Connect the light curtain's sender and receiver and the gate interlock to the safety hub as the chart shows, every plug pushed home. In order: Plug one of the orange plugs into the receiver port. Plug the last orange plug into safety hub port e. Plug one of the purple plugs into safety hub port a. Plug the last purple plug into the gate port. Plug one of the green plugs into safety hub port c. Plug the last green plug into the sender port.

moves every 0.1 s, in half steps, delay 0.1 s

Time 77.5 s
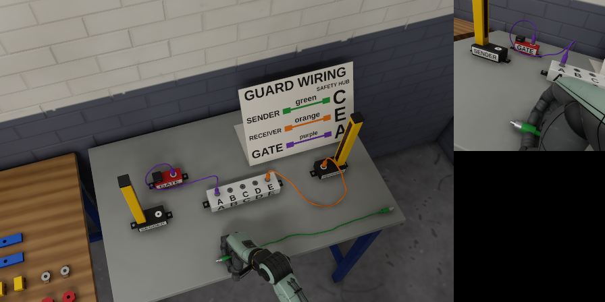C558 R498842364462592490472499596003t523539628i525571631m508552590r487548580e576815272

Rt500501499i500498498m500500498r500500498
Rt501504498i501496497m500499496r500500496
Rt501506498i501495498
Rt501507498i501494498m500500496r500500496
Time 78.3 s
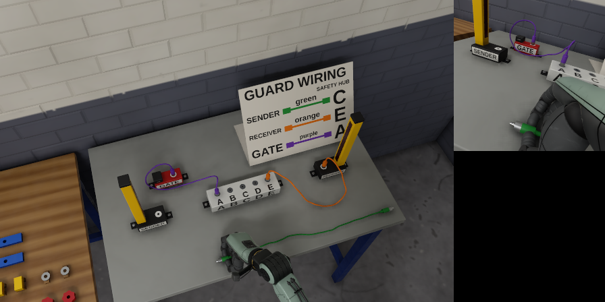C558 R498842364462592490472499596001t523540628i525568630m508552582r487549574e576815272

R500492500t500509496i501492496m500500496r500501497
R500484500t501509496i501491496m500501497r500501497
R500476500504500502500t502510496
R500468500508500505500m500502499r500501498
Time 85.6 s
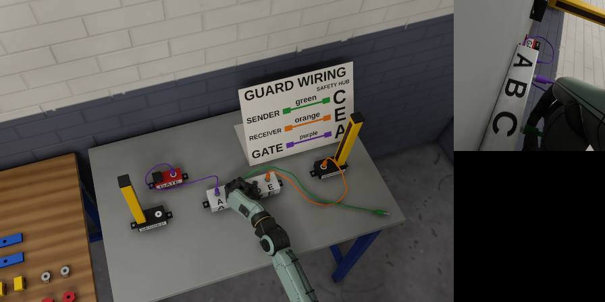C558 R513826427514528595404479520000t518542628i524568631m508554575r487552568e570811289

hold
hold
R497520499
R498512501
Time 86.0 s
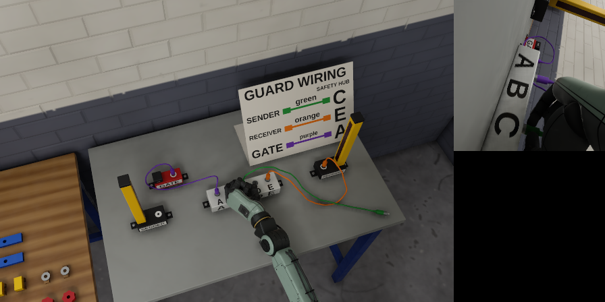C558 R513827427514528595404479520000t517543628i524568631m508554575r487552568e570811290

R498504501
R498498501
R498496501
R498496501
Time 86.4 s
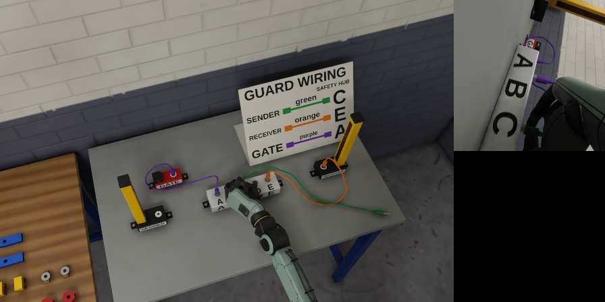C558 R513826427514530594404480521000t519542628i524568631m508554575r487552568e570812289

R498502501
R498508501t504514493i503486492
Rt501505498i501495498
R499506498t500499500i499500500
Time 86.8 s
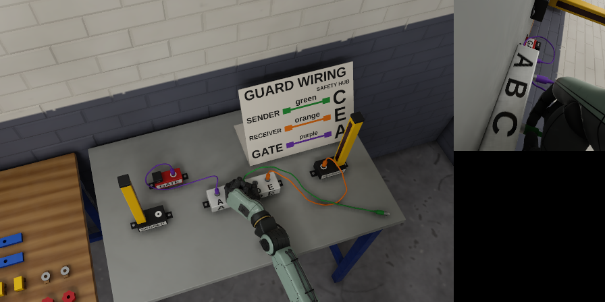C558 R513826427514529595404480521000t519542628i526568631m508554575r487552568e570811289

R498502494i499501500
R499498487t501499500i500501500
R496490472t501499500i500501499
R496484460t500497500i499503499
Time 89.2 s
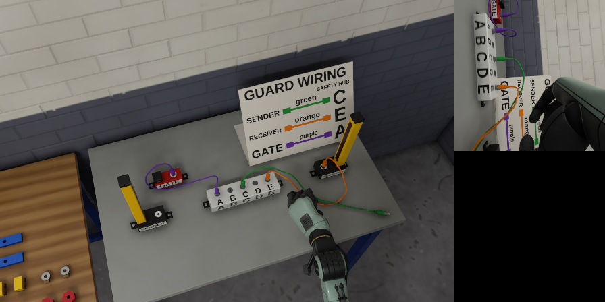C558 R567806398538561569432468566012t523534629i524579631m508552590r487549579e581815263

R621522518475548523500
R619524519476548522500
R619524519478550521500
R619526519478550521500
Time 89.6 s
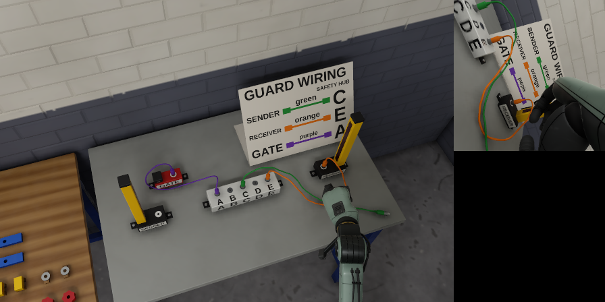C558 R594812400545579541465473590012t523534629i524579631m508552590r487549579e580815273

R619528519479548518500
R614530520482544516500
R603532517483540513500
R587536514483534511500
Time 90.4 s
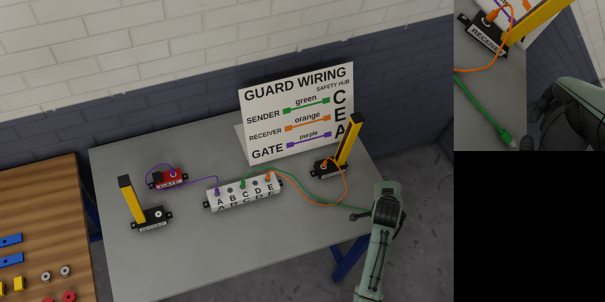C558 R631828403536593498518496598012t523534629i524579631m508552590r487549579e589809298

hold
hold
hold
R499512498
R499526498
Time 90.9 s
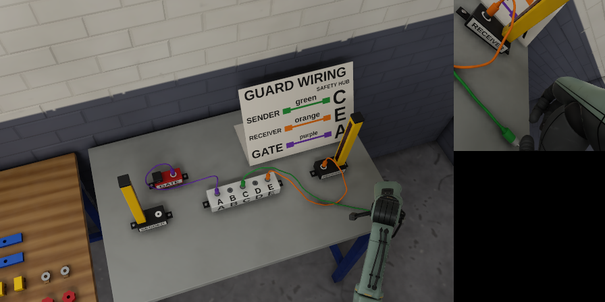C558 R632829403536593496519497598012t523534629i524579631m508552590r487549579e589809299

R499534498
R500536500
R500534500502500499500
R499528498
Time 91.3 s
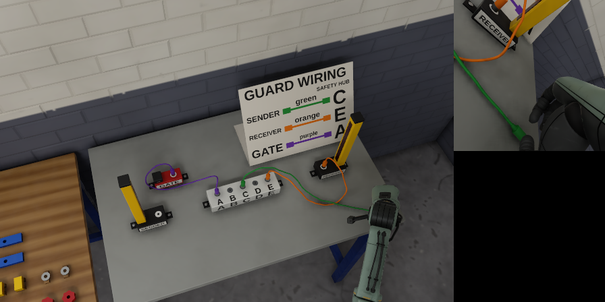C558 R631836403536593496519497598012t523534629i524579631m508552590r487549579e589810296

R499522498
R500516500
hold
hold
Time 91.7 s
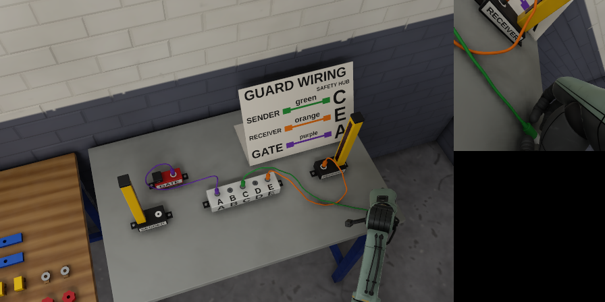C558 R631841403536593497519496598012t522535629i524579631m508552590r487549579e588810294

Rt500502500i500498500
Rt500505500i500495500
hold
R500502500i500495500
Ri501495500
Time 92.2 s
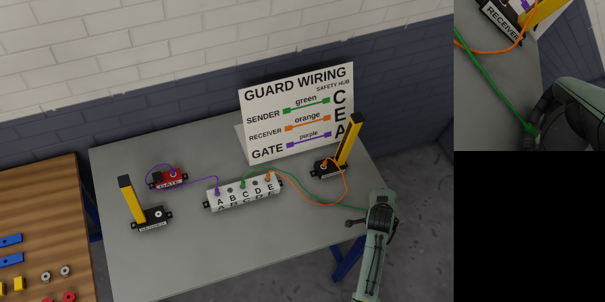C558 R631841403536593497519496598006t522539629i524575630m508552590r487549579e588810294

hold
Rt500501500i501495500
Rt500499500i500499500
Rt500502498i500498498m500500498r500500498
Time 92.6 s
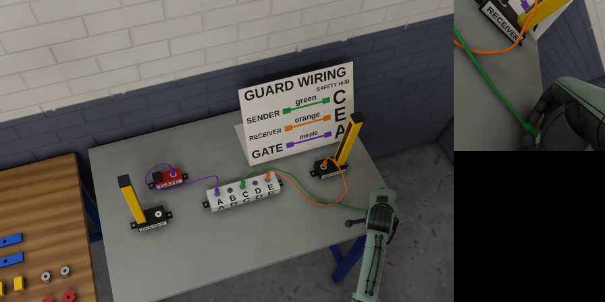C558 R631841403536593497519496598003t522540629i525570630m508552590r487549579e588810294

Rt501505497i501496497m500499496r500500496
Rt501506497i501495498
Rt501505498m500500496r500500497
Rt500502500i500497500m500500496r500500497
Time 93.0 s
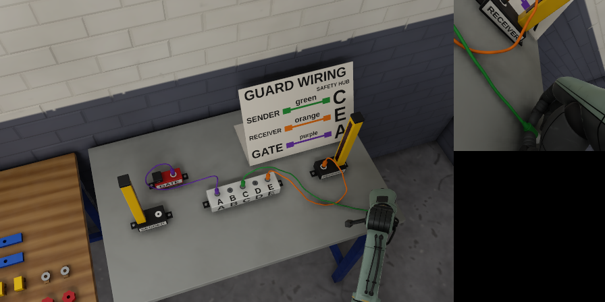C558 R631842403536593497519496598001t522540627i525570629m508551586r487549576e588810294

Rt500503499m500500496r500500497
Rt500504499i500496499m500500496r500501497
R500500500t501506498i501494498m500500496r500501497
R500494500t501509496i501492496m500500496r500501497
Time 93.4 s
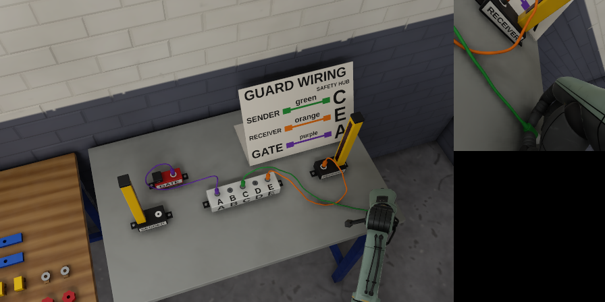C558 R631841403536593497519496598001t522540628i524569630m508552581r487549572e588810294

R500484500m500501497r500501497
R500474500504500500500t501507498i501493497
R500466500509500499500t501504499i501496498m500502498r500501498
R500448500513500499500r500501499
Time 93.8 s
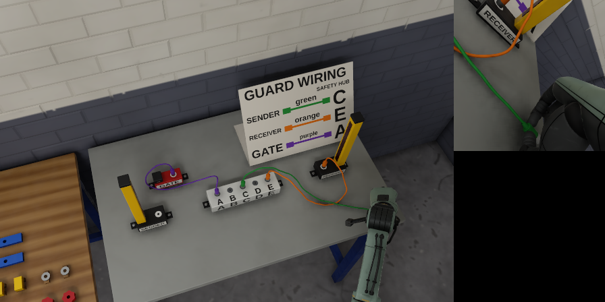C558 R631838403536593498519495598001t522541628i524569630m508553577r487551568e588810294

R499426503516500499500
R500406507520500502500
R501392509523500502500t501506498i501494498
R502384511525500503500t501507497i501493497
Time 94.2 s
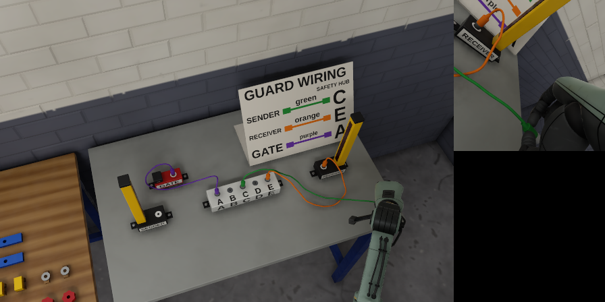C558 R631822405537593510519482597002t522541628i525569630m508554576r487551567e588810294

R499380513528500503500t501508497
R490380514527498504500t501509496i501492495
R481380512528496506500t501510496i502491495
R471384511528492506500i502490495
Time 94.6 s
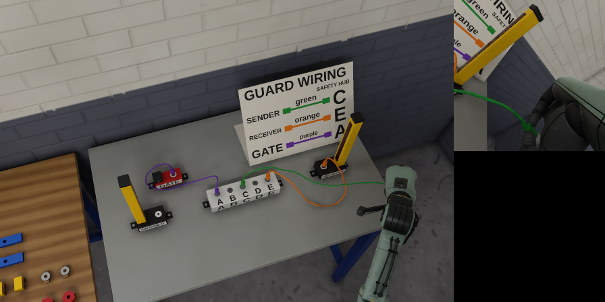C558 R630795408534589529519463591001t522541628i524569631m508554576r487551567e590809299

R464386511528490506500
R457390511528488506500t501508496i501492495
R450394511527488509500t502509496i502491495
R442396509525486510500t501510495i502490494
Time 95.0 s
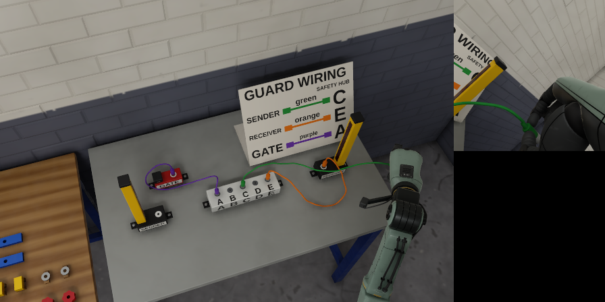C558 R622769411528582550514445582001t522541629i524569631m508554576r487551567e592806306

R437398509525484510500t501508496i501492495
R435402510525482510500t501509496i501491495
R434402509524480511500t501510496i502490495
R429406507522480512500
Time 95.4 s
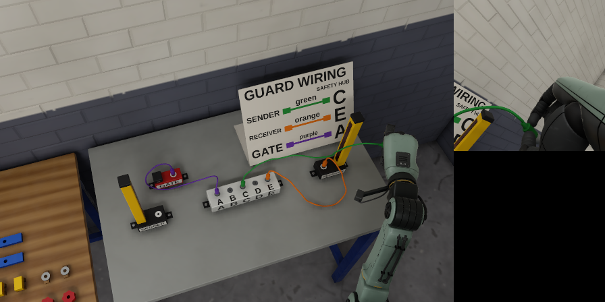C558 R608746415515572568510431571001t522541628i524569631m508554576r487551567e592802314

R423410506523478514500i502490494
R418418502521476515500
R411424497517474515500
R402434496515472516500
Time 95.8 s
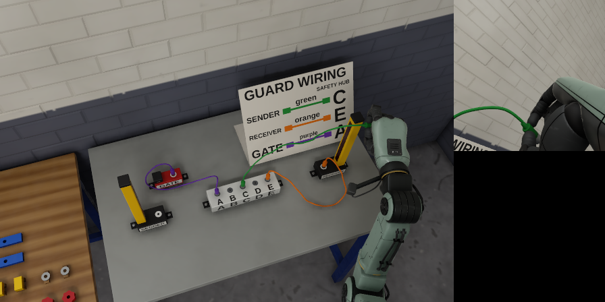C558 R590725417497560580506420560001t522541629i524569631m508554576r487551567e590796324

R398448492513472517500t502509496i502491495
R393464488509470518500t502510495i502490494
R388478484506468517500
R387498479502466518500
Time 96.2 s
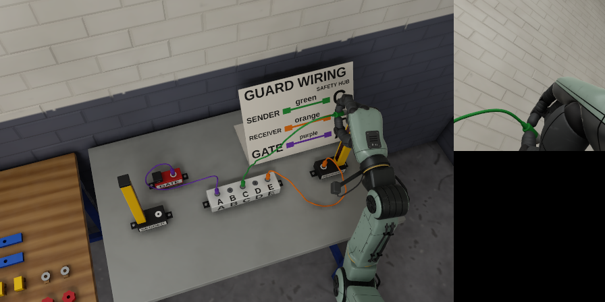C558 R566713415472551582504416554001t522541629i525569631m508554576r487551567e584793329

R388518476498468520500t501510496
R393536473494468520500
R398552470488470519500
R407566469486472519500
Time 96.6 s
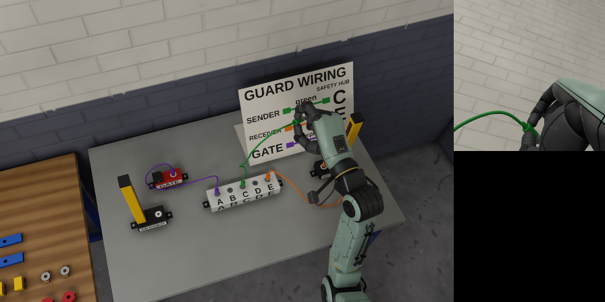C558 R540716410446546571503417556001t522541629i524569631m508554576r487551567e576796324

R413576468483472518500
R419580469481474519500
R421584469480476517500
R422586467477476517500
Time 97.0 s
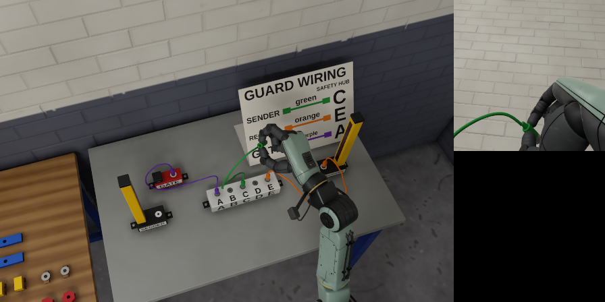C558 R519732403427544552502425566001t522541629i524569631m508554576r487551567e571804310

R420588468476476515500t502509496i502491495
R421586469476478515500t502508497i502492496
R422586471475480513500t501507497i501493496
R421590477474480512500i501492495
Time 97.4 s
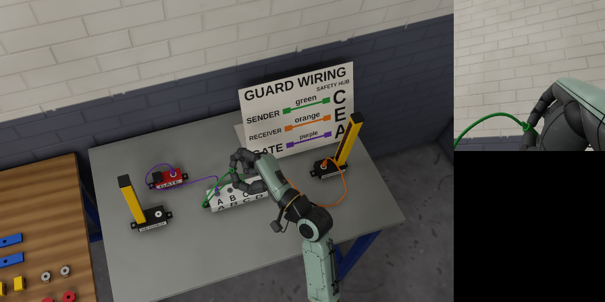C558 R500751395414541531498438578001t523541629i525569631m508554576r487551567e570809297

R421592484474482512500t501509496i501491494
R422594493473484510500t501510496i502490494
R425596505471486507500
R429598519473490506500
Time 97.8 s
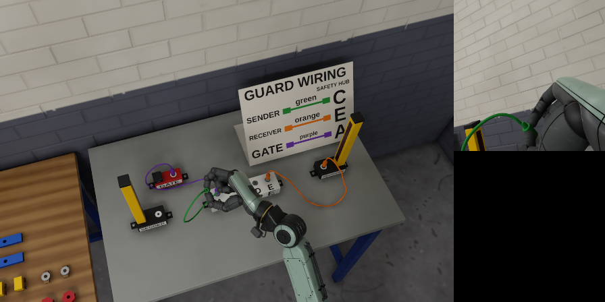C558 R482771390408537510491454589001t522541629i524569631m508554576r487551567e569811292

R434598535473492506500
R441594549473496503500
R449590558474500500500
R457590558475500497500
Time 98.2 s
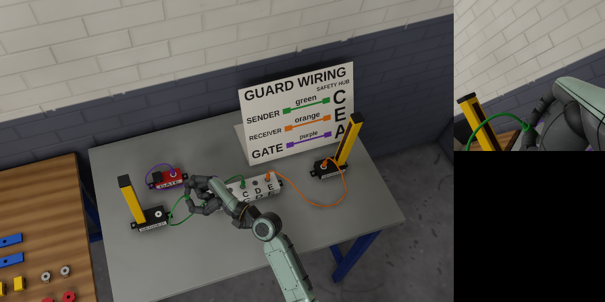C558 R467793397406533496487474596001t522541629i524569631m508554576r487551567e564808297

R463586554476502499500
R471576544479504497500
R480568532482504495500
R490556521488502496500
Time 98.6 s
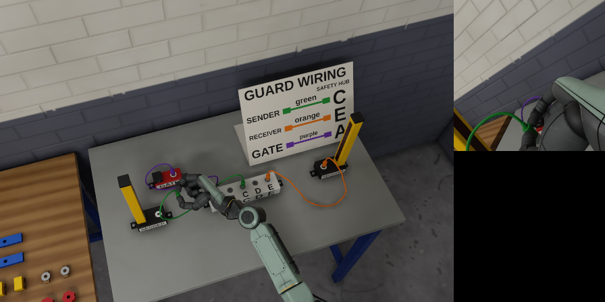C558 R458812408406532490487492599001t522541629i524569631m508554576r487551567e557803308

R495544510492502495500
R499524506495502496500
Rt502508497i502491495
Rt501507497i501492495
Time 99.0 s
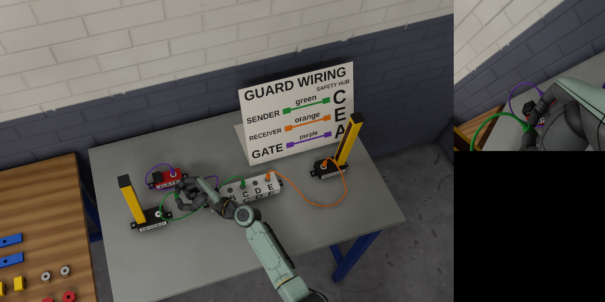C558 R456822410406533488487500599001t522541629i524569631m508554576r487551567e555800312

Rt501504498i501495497
hold
hold
R491500494
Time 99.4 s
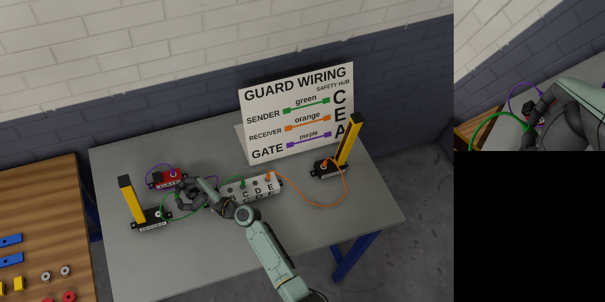C558 R456822410406533488488500599002t523541629i524569630m508554576r487551567e555800312

R480500487
R469500482
R463502476499500503500
R460502474
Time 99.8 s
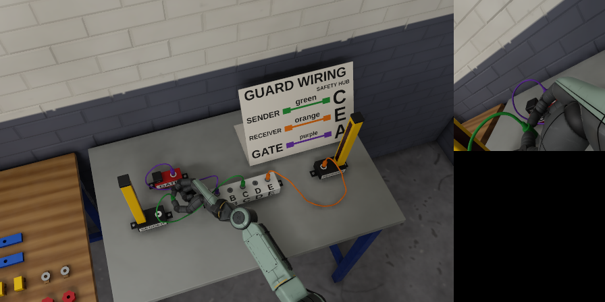C558 R452822408406533488488500599002t523540629i524569630m508554576r487551567e554800311

R460502474
R462500477
R468502480
R480506487
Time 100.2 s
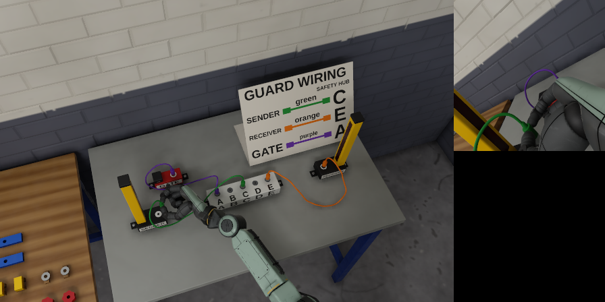C558 R443822403406532488488501599002t523540629i524569630m508554576r487551567e550800309

R488508493
R493504497
R499502498
hold
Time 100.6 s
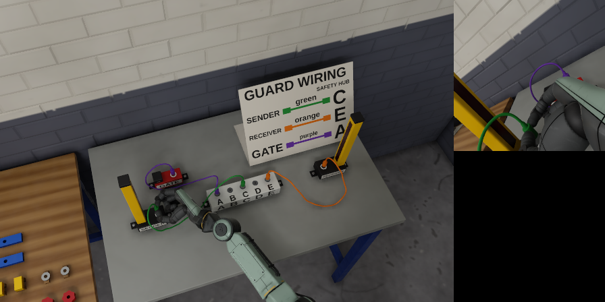C558 R440824401406532488488500599002t523540629i524569630m508554576r487551567e549800308

hold
hold
R498502501498500501500
R497504499498500504500t500505498i501494497
R499506498
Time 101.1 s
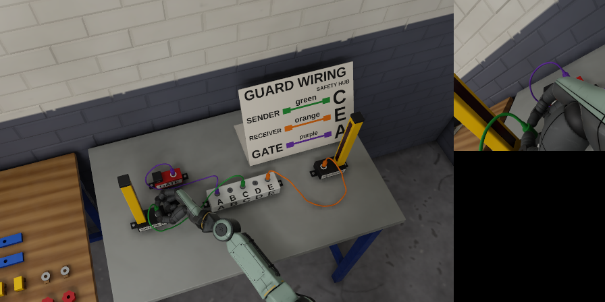C558 R440824401406531488488501599002t523540629i524569630m508554576r487551567e549800308

R500508500
R500508500
R500508500
R500508500
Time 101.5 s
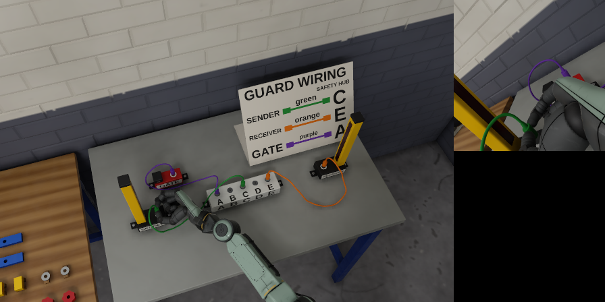C558 R440826401405530488488501599002t522541629i524569630m508554576r487551567e549800309

R499510498t501506498i501493496
R501510497t501508497i502492495
R501510497t501509497i502491495
R499510498t501510496i502490494
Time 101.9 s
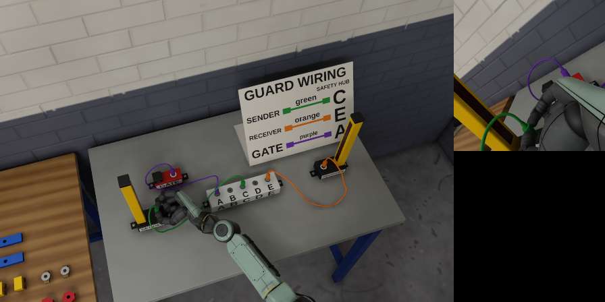C558 R440826401405530488488501599002t523541628i525569630m508554576r487551567e548800309

Rt501511495i502489493
Rt500512495i502487493
hold
hold
